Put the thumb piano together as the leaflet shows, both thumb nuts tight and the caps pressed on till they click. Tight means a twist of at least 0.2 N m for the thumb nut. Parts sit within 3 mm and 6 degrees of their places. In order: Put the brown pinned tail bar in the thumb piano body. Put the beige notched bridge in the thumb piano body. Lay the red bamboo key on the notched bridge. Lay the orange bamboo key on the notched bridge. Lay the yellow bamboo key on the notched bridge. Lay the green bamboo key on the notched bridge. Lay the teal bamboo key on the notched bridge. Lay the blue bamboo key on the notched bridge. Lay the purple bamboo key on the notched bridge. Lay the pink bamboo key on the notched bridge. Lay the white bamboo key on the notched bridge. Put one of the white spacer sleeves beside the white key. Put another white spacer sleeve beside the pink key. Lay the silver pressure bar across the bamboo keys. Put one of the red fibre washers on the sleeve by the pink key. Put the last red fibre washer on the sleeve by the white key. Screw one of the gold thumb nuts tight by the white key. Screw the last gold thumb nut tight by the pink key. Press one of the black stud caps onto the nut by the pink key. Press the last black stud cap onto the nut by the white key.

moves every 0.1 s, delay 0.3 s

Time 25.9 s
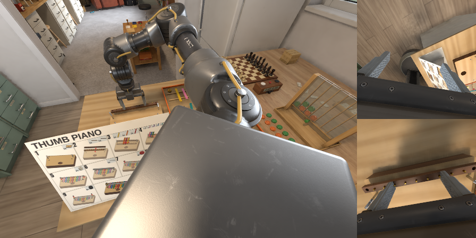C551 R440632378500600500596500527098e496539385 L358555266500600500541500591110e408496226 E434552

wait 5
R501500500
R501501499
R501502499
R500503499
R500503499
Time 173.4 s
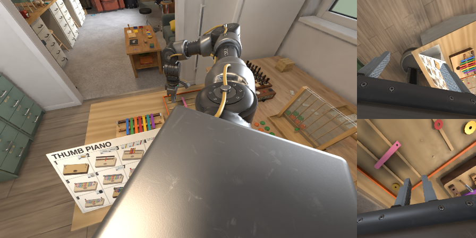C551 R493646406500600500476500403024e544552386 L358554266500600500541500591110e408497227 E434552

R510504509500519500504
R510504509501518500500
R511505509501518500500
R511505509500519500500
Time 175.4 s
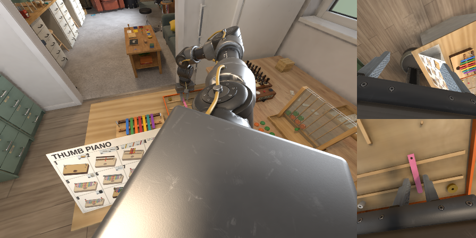C551 R510659420500600500404500473028e547555385 L358554266500600500541500591110e408497227 E434552

R500505501500500500497
R500508500500500500507
R501509501
R500509501
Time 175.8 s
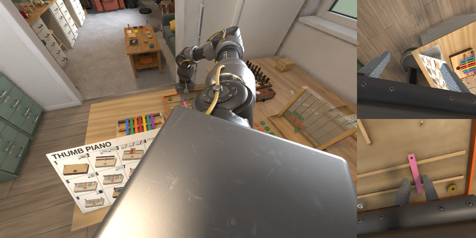C551 R510659420500600500404500473028e546555385 L358554266500600500541500591110e408497227 E434552

R500509500
R500507500
R500504500
R500502499
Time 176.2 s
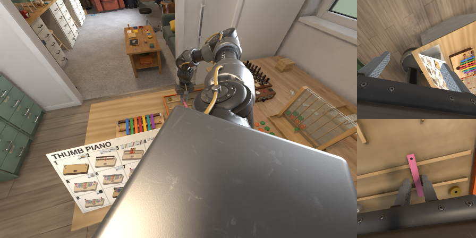C551 R510663421500600500404500473025e545556386 L358554266500600500541500591110e408497227 E434552

hold
hold
hold
R500500500500500500475
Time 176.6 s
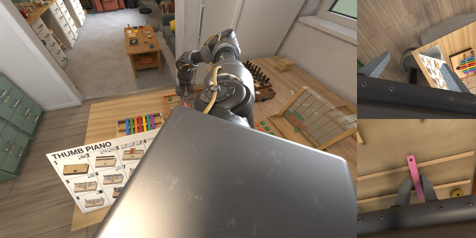C551 R510665420500600500404500473025e544557386 L358554266500600500541500591110e408497227 E434552

hold
hold
hold
hold
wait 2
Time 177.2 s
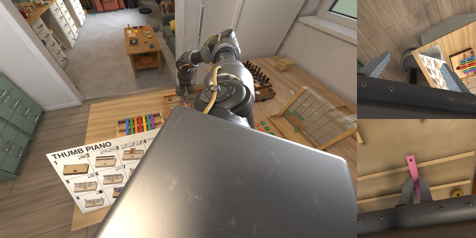C551 R510665421500600500404500473013e544558386 L358554266500600500541500591110e408497227 E434552

hold
R500489500
R499479499500499500500
R495472496500494500500
R490472493500488500500
R486478490500484500500
R484487489500483500500
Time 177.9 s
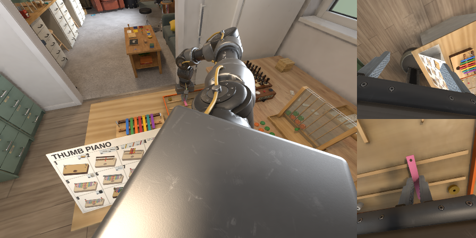C551 R509659420500600500404500472013e546556385 L358554266500600500541500591110e408497227 E434552

R484493488500482500500
R484494488500482500500
R484494488500482500500
R484495488499482500500
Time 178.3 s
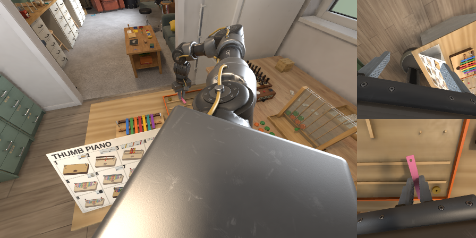C551 R504651416500600500413500450013e547553385 L358554266500600500541500591110e408497227 E434552

R484495488499482500500
R484495489500482500500
R484495489500481500500
R485495488500482500500
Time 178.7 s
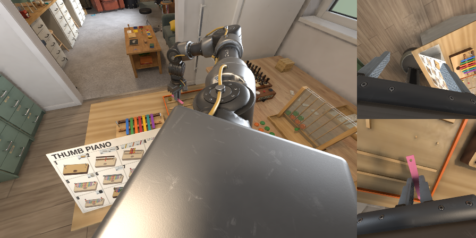C551 R497649411500600500429500429013e545553386 L358554266500600500541500591110e408497227 E434552

R485494487500482500500
R484494487500482500500
R484494488500482500500
R483494488500482500500
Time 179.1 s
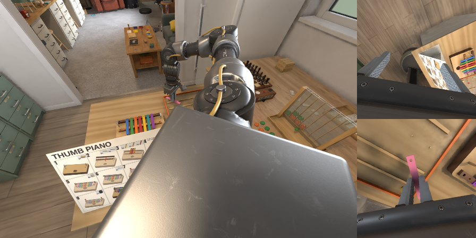C551 R490647407500600500451500413013e542554386 L358554266500600500541500591110e408497227 E434552

R483494487500482500500
R482495487500482500500e486498503
R483495488500481500500
R483494488500481500500
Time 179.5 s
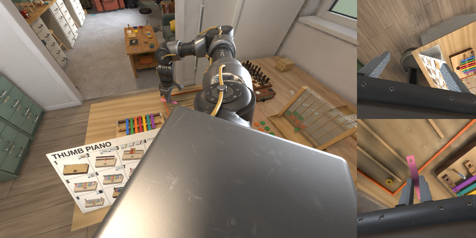C551 R483645401500600500475500403013e539554387 L358554266500600500541500591110e408497227 E434552

R484495488500482500500
R483496488500482500500
R483497488500482500500
R482497488500482500500
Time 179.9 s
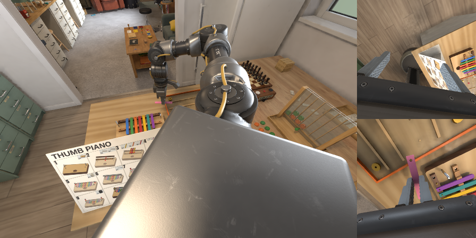C551 R476642396500600500503500400013e533553388 L358554266500600500541500591110e408496227 E434552

R481498488500482500500
R483499489500483500500e482498501
R489499493500489500500
hold
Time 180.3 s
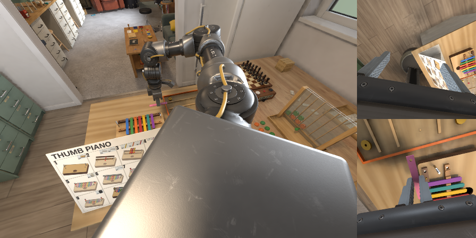C551 R469641391500600500528500404013e527554389 L358554266500600500541500591110e408496227 E434552

hold
hold
R493500494500493500500e491497500
R484500489500485500500e482494500
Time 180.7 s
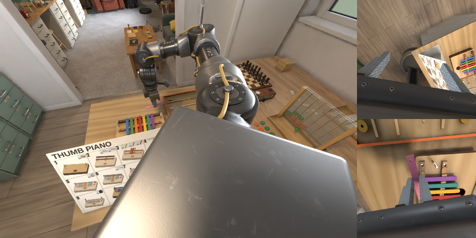C551 R465641389500600500541500409013e522553389 L358554266500600500541500591110e408497227 E434552

R479499487501482500500e478495500
R479499487500482500500e478496499
R479500487500481500500e476494499
R479501487500481500500
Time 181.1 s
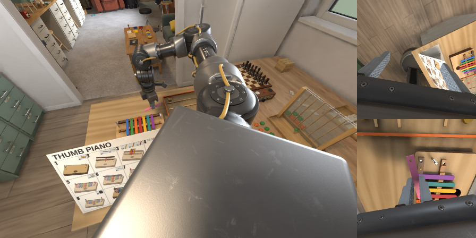C551 R461642386500600500553500415013e518553389 L358555266500600500541500591110e407497226 E434552

R479500487500482500500
R479499487500482500500
R480499487500482500500
R480499487500482500500
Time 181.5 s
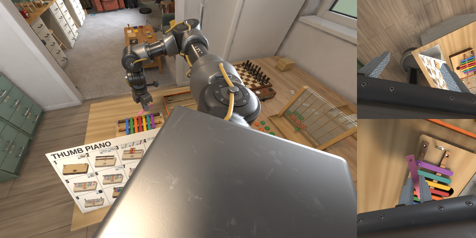C551 R452641381500600500574500432013e509550388 L358554266500600500541500591110e408496227 E434552

R480499488500482500500
R481500488500482500500
R481500487500481501500
R481500486500482501500
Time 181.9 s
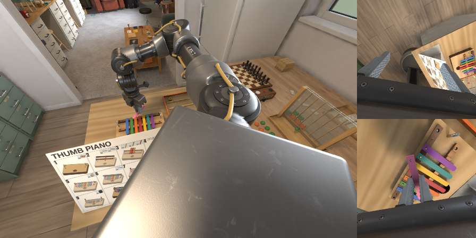C551 R444640376500600500589500454013e500550386 L358554266500600500541500591110e408496227 E434552

R480500487500482500500
R480500487500482500500
R480500488500482500500e477495491
R480501488500482500500
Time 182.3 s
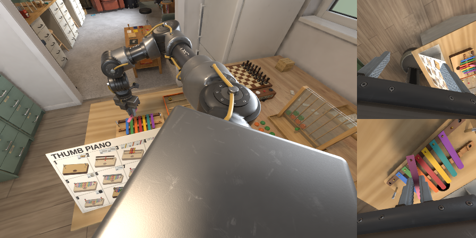C551 R435640370500600500598500479013e491550384 L358554266500600500541500591110e408496227 E434552

R480503488501481500500
R482507488501482500500
R485514491500486500500
R490521493500491500500
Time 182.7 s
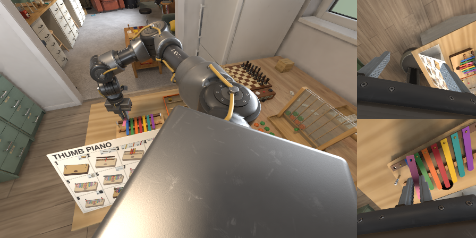C551 R427642365500600500600500506013e482549380 L358555266500600500541500591110e407497227 E434552

R495522496500495501500
R498518499
R500510500
hold
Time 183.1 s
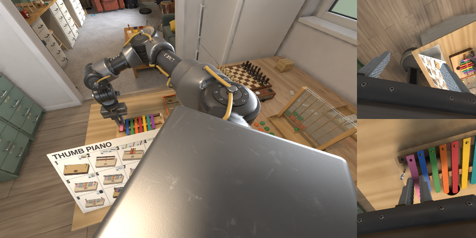C551 R421649362501600500597499524013e474552376 L358555266500600500541500591110e408497227 E434552

hold
hold
R499500500
R499501500
R500502500500501500500
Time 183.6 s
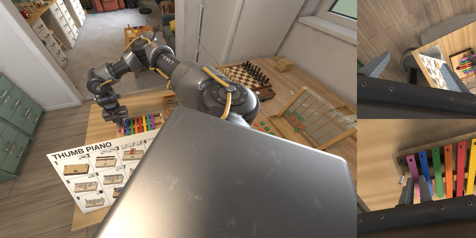C551 R421652362500600500597500525013e474556376 L358555266500600500541500591110e407497227 E434552

R500503500
R500503500
R500503499
R500503499
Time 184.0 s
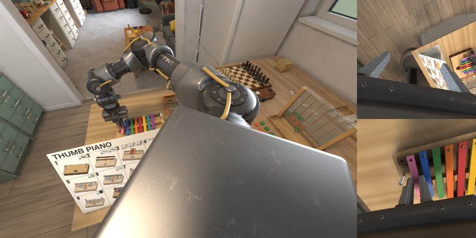C551 R421653362500600500597500524013e473556375 L358555266500600500541500591110e408497227 E434552

R500502500
R500501500
R500501500
hold
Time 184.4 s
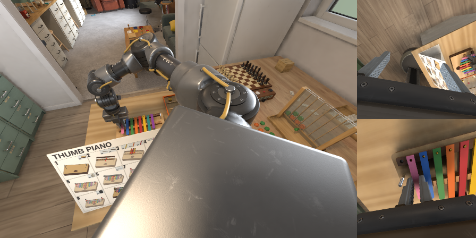C551 R421654362500600500597500524013e473557375 L358555266500600500541500591110e408497227 E434552

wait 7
R500501500500500500514
R500501500500500500506
hold
hold
hold
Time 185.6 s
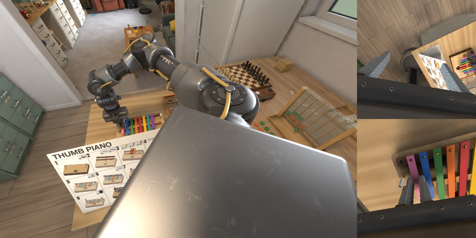C551 R421655362500600500597500524016e473557375 L358555266500600500541500591110e407497227 E434552

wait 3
R501494499
R501488499
R500485500
R500486501500500499500
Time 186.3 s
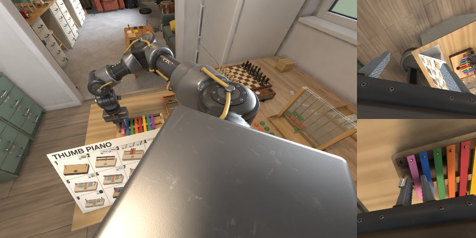C551 R421655362500600500597500524019e473557375 L358555266500600500541500591110e408497227 E434552

R499489501
R499492500
R499495500
R500498500
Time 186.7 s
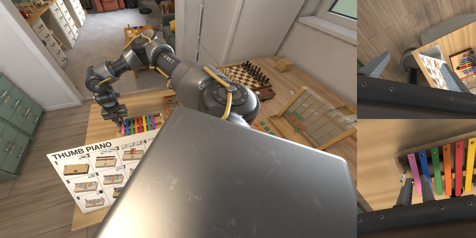C551 R421649362500600500597500524019e474554376 L358555266500600500541500591110e407497227 E434552

hold
hold
R508493502500504500500
R516486505500509500500
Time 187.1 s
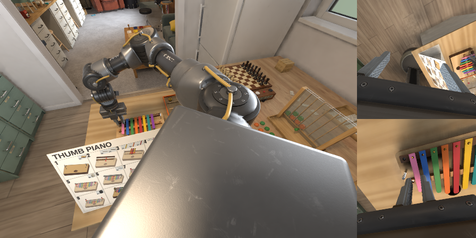C551 R421647362500600500597499524019e474553376 L358555266500600500541500591110e408497227 E434552

R524484507500514500500
R529487509500517500500
R530491510500518500500
R529495510500519500500e529494512
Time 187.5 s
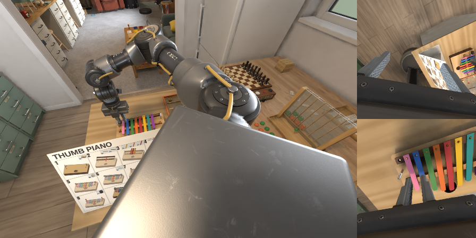C551 R425644363500600500599500516019e477551378 L358555266500600500541500591110e408497227 E434552

R528498510500519500500e526490510
R528499509499518500500e527492508
R529500509499518500500e528497508
R529501508500519499500
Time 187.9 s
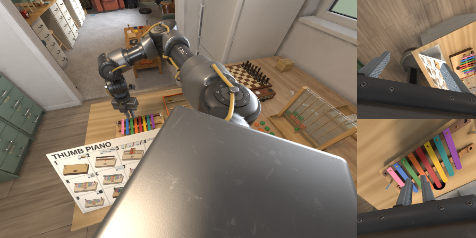C551 R437640367500600500599500489019e489548383 L358554266500600500541500591110e408496227 E434552

R529501509500519499500
R528502509500518500500
R528502509500518500500
R528501509500519500500
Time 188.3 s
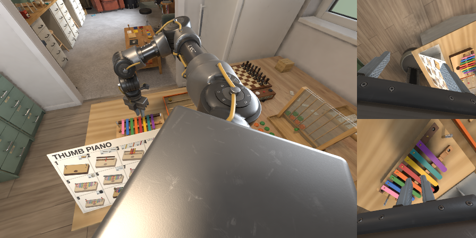C551 R449641371500600500593500462019e501548387 L358555266500600500541500591110e407497227 E434552

R528500509500519500500
R528500509500519500500
R528500509500519499500
R528500509500518499500
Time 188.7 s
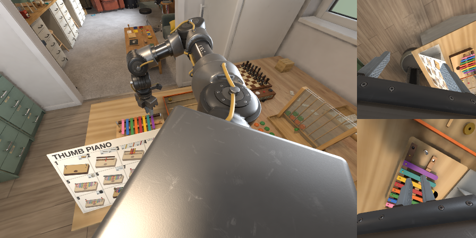C551 R461641375500600500579500439019e513549389 L358555266500600500541500591110e407497227 E434552

R529501510500518500500
R529501511500519500500
R530501511500519500500
R529500510500518500500
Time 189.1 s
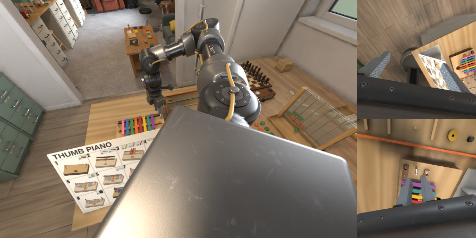C551 R473641379501600500560500420019e526549389 L358555266500600500541500591110e407497227 E434552

R528501508500518500500
R527502507500519500500
R527503506500519500500
R526503506500517500500
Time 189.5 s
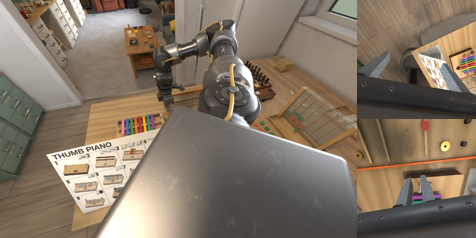C551 R485642384500600500536500407019e539550387 L358555266500600500541500591110e407497227 E434552

R517502504500511500500
hold
hold
hold
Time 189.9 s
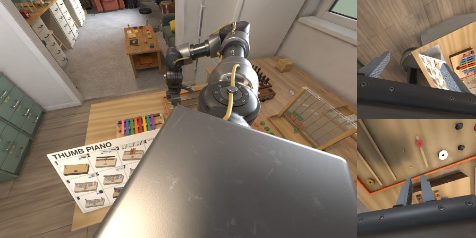C551 R496643386500600500511500401019e550550384 L358555266500600500541500591110e407497227 E434552

hold
R512501501500507500504
R524503503500515500500e521504492
R530505503500519500500e526504489
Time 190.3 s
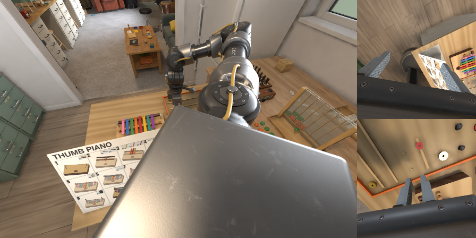C551 R497643386500600500509500400019e552550384 L358555266500600500541500591110e408497227 E434552

R529506503500519500500e525503489
R528506502500519500500e524501489
R528506502500519500500e524502487
R528505502500519500500
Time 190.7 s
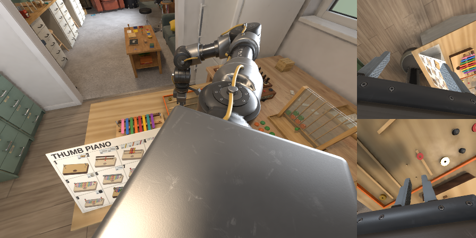C551 R506644387500600500488500401023e559550381 L358554266500600500541500591110e408497227 E434552

R528504503500519500500
R529505503500518499500
R528505503500518500504
R527506503500519500500e520502485
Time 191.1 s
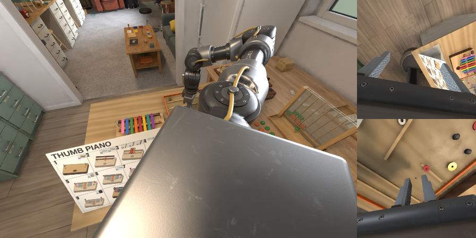C551 R518646389500600500461500408023e569550376 L358554266500600500541500591110e408496227 E434552

R527506502500519500500e519503486
R528506502501519500500e518502486
R529505503500518500500e518502485
R528505504500519500500
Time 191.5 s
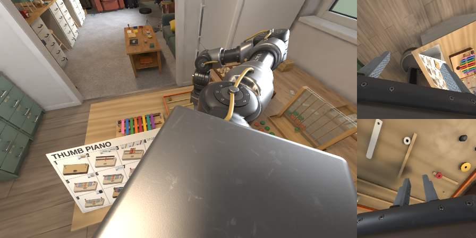C551 R529649390500600499438499422027e578551370 L358555266500600500541500591110e408497227 E434552

R527506503500519500500
R527506502500518499500
R528505503500519500500
R528506503501519500500e514504485
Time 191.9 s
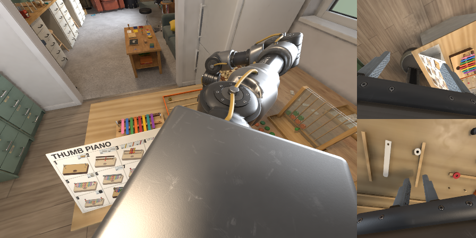C551 R541651391500600500419500441027e585551364 L358554266500600500541500591110e408496227 E434552

R528507503501519500505e513506486
R526508503500517500500e509506489
R523510503500514500500
R514512503500509500497
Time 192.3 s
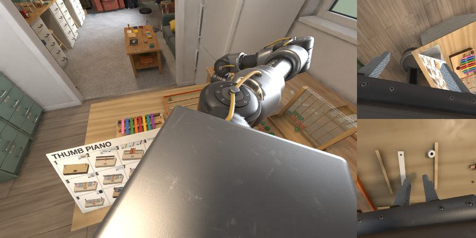C551 R551653392500600500407500462027e591552359 L358554266500600500541500591110e408497227 E434552

R507514501
hold
R500503500
hold
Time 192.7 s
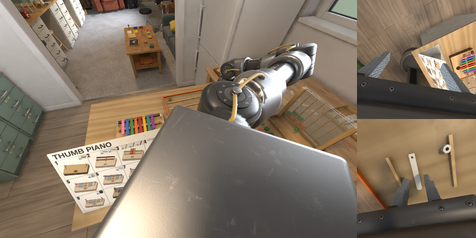C551 R560659394500600500402500483031e593555356 L358555266500600500541500591110e407497227 E434552

hold
hold
hold
R500502500500501500503
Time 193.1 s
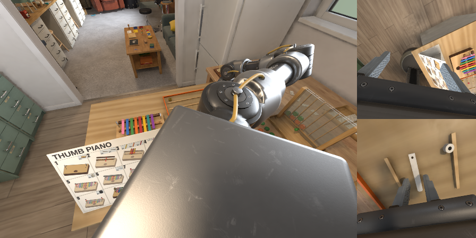C551 R561661394500600500402500483029e593556356 L358555266500600500541500591110e407497227 E434552

R500505500500501500496
R500508500
R500510499501501500492
R499510499
R500508499500500500500
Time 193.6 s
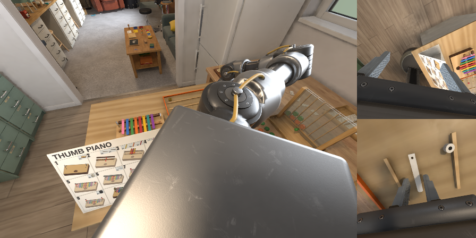C551 R561662394500600500401500483029e593557356 L358555266500600500541500591110e407497227 E434552

R499505500
R499504500
R500502500
hold
